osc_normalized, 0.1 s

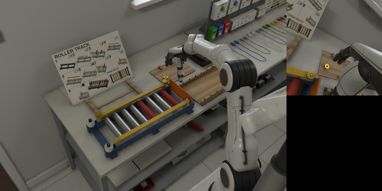R 723 -274 151, 0 0 -100, 97 -26 0, 129, tips 22 -10 176, 33 140 178, 9 142 178, -14 57 93, -31 55 84. Base. Camera -126 562 1106, 58 -42 -70, -59 -81 0

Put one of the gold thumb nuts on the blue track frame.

[0.020, -0.040, -0.028, 0.007, -0.012, 0.029, -0.60, 0.001, 0.035, -0.001, -0.001, -0.029, 0.004, 0.001, -0.034, -0.001, 0.000, 0.000, 0.000, 0.000, 0.000, 0.000, 0.000, 0.000, 0.000]
